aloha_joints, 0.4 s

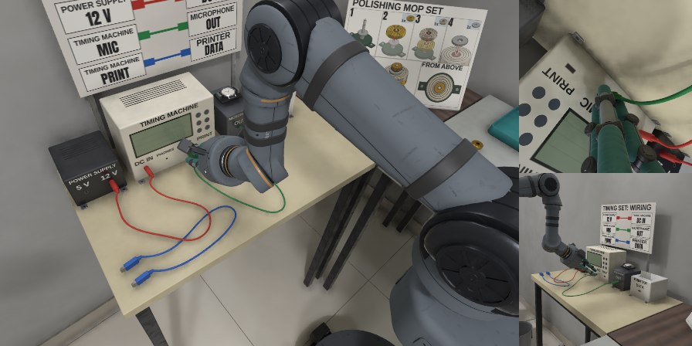R joints -67 62 68 115 20 -67 109, 662 187 49, 81 5 -58, -58 -3 -81, 14. Torso joints 846. Camera 138 429 633, 50 -44 -75, -60 -80 7
[-1.170, 1.075, 1.193, 2.000, 0.356, -1.170, 1.895, 0.11, 0.846]

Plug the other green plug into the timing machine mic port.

[-1.161, 1.068, 1.193, 1.989, 0.351, -1.160, 1.891, 0.00, 0.846]
